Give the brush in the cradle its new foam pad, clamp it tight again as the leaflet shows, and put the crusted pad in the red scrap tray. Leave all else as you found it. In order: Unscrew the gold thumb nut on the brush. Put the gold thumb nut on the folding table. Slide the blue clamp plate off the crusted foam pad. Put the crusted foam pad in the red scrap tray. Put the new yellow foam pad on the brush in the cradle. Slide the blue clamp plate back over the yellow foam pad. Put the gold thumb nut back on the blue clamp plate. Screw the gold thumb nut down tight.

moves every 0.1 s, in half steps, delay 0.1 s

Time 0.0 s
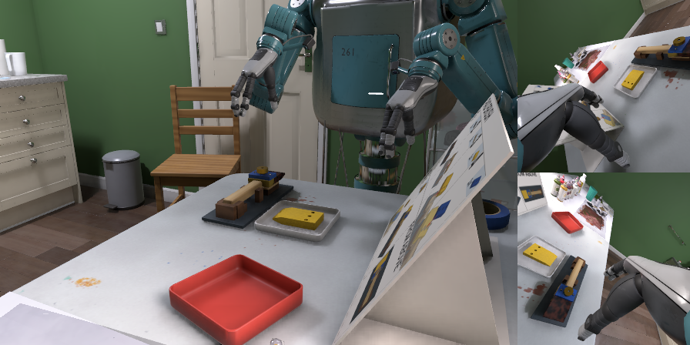C518 R494541496500600500432500427096t515488623i521606624m504606625e499542566 L565555455500600500568500573096t515512623i521394624m504394625e639550487

hold
R501504498500504500500t500503501i500498501m500499500
R500508496500508500500t500509503i500494502m500497501e496498500
R501514492500514500500t500504501i500496501m500495500e492494499
R503522488500520500500t500503501i500497501m500498500e488492497
R503528486500528500500t500513502i500490502m500495500e499496493
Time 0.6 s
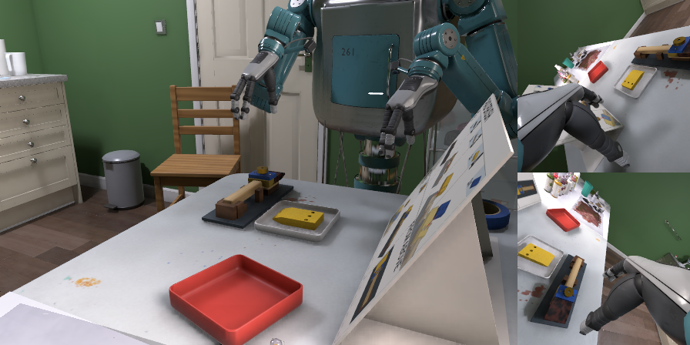C518 R494543495500600500427500432092t515494625i521600626m504603626e499542566 L565555455500600500568500573096t515512623i521394624m504394625e639550487

R502532486500532500500t500502500i500502499m500498500
R502534484500534500500t500505499i500498499m500493500
R503536482500534500500t500498498i500496498m500490499
R503536482500534500500t500505499i500491499m500489500
R503536482499534502500t500504500i500490500m500490500
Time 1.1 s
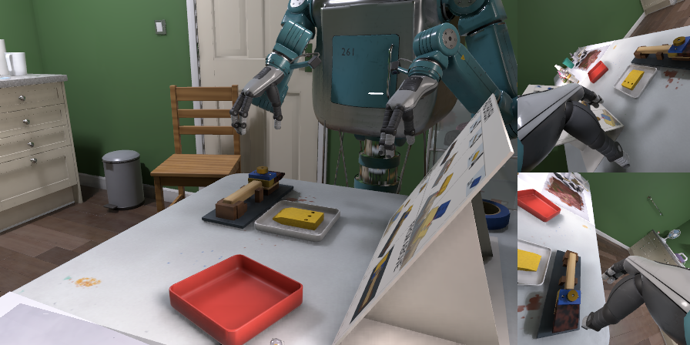C518 R495552490500600500410500456078t515500624i521593626m504593625e502542562 L565555455500600500568500573096t515512623i521394624m504394625e639550487

R503536482499534502500t500509500i500490500m500489500
R503536482500534500500t500511500i500495500m500495500
R502534484500532500500t500511500i500496500m500495500
R502530486500530500500t500509500i500495500m500495500
R501524487499524502500t500503500
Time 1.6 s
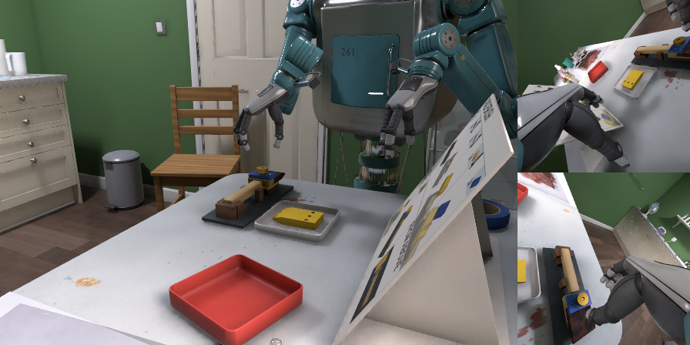C518 R495561486500600501401500485055t515513625i521582626m504582625e511542556 L565555455500600500568500573096t515512623i521394624m504394625e639550487

R500518489499516502500t500503500i500495500m500495500
R501510492498510499500m500499500e501496492
R501504498t501514498i500491499m500495499
R500502500500500500500t500501500i500498500m500498500
Rt500507499i500494499m500496499
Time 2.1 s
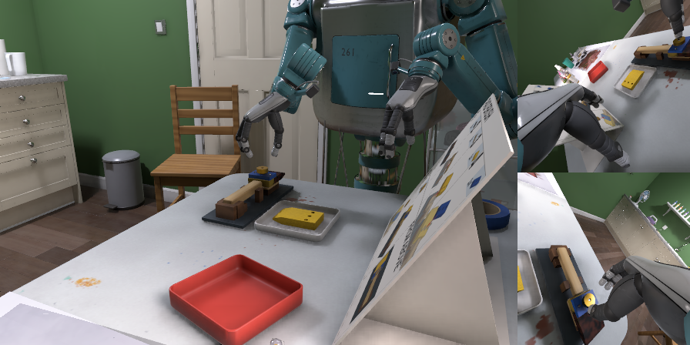C518 R496565484500600500400500497038t516522624i521573625m504576625e513541553 L565555455500600500568500573096t515512623i521394624m504394625e639550487

Rt499495500i500503500m500500501
Rt500497500m500501500
R500504500
R498508499e490498503
R500514500e486496503
R500518500e488498504
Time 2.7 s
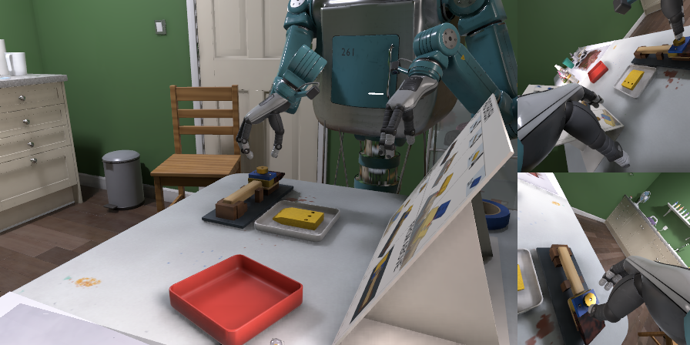C518 R496565484500600500400500496041t515519624i521575625m504575625e513541554 L565555455500600500568500573096t515512623i521394624m504394625e639550487

R501522498e491500505
R499526497e491500505
R499524497e491500505
R500522500e490500504
R502516501e490498504
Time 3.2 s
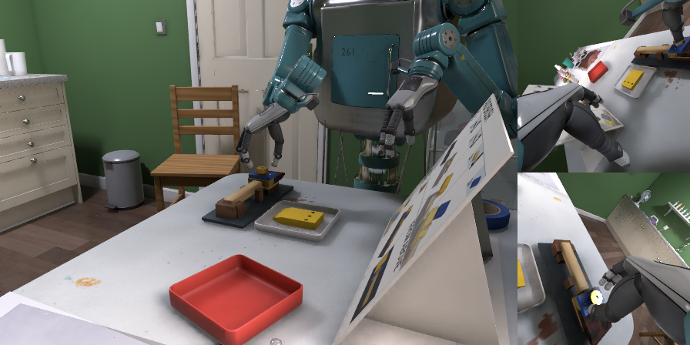C518 R495572483500600500400500496042t515519624i521575625m504576625e510541555 L565555455500600500568500573096t515512623i521394624m504394625e639550487

R499510502e490498503
R499504502e493498501
hold
hold
Rt500503500i500497500m500497500
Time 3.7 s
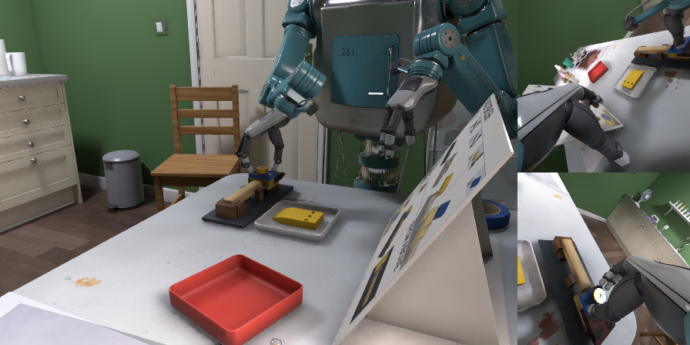C518 R495574484500600500400500496042t515519624i521575625m504576625e508541555 L565555455500600500568500573096t515512623i521394624m504394625e639550487

Rt500509500i500492500m500492500
Rt500511500i500489500m500489500
Rt500504500i500498500m500499500
Rt501515497i500491498m500496499
Rt502526491i499485495m500493497
Rt503530488i499480493m500489496
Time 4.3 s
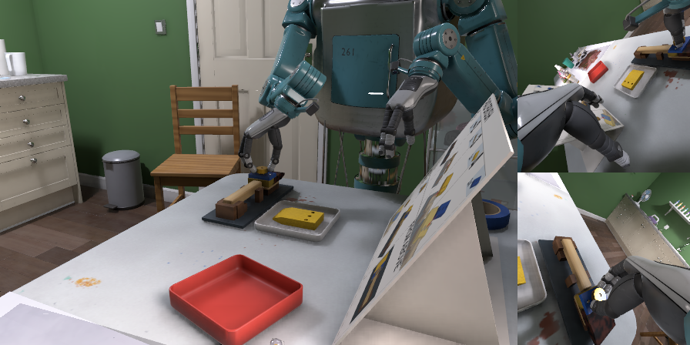C518 R496574484500600500400500496025t515528624i521567625m504569625e508541555 L565555455500600500568500573096t515512623i521394624m504394625e639550487

hold
Rt503528488i499479493m501490497
Rm501490497
Rt504529487i499478492m501489496
Rt503527488i500480492m500490496
R502500501500498500500t503524491i500483494m500492497
R504502500500494500500t502522492i499484495
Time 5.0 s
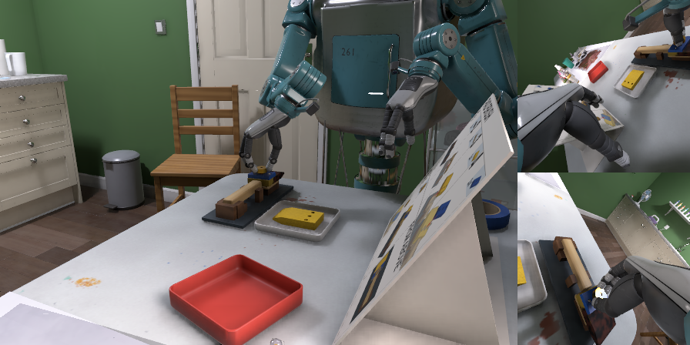C518 R496574484500600500400500496018t515532623i521565625m504566625e508541555 L565555455500600500568500573096t515512623i521394624m504394625e639550487

R506502500500488500500t502520493i498486495m501493498
R504500500500484500500t502519494i499487496m501494498
R502500501500478500500t501517494i499487496
R502500501500474500500i499488496
R501500503500472500500t500516494m500495498
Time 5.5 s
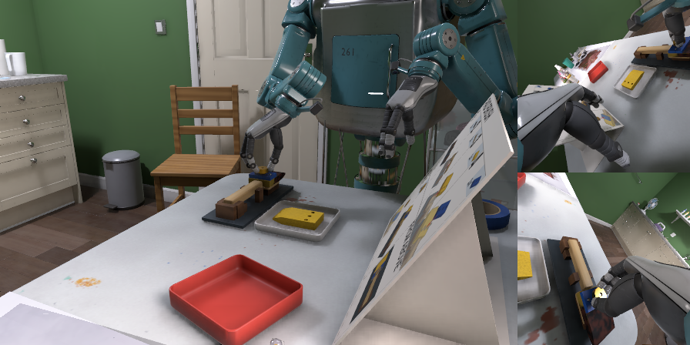C518 R496574484500600500401500484019t516532624i521565625m504566625e506541558 L565555455500600500568500573096t515512623i521394624m504394625e639550487

R501500503501472498500t500517494i499487496m500494498
R499500502501472498500t500519493i500485495
R501500503500474500500t501520493i500484495m501493498
R501500503500476500500
R502502501500476500500
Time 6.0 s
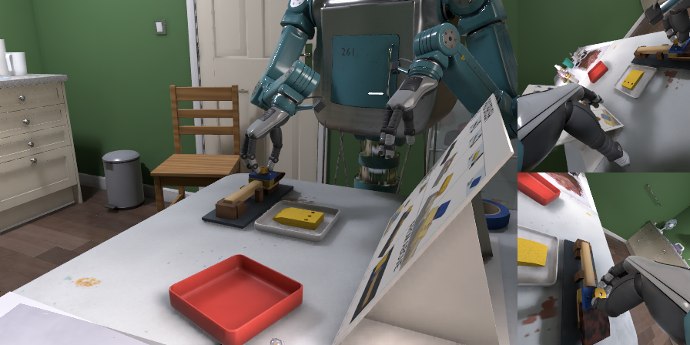C518 R496574484500600500408500460019t516532623i522565625m504566625e501542563 L565555455500600500568500573096t515512623i521394624m504394625e639550487

R500502500500480500500t500520493
R500502500501486498500
R500500500501492498500
hold
Rt501519493i498486495
